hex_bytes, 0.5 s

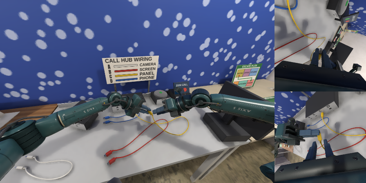R 104 349 352, -67 67 31, 74 57 37, 24. L 60 370 385, 80 56 20, 51 -82 26, 11. Base. Camera 505, 0 53 85, 100 0 0

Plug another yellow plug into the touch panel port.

80B80296D800800800C86800800800800800800FFF800800800
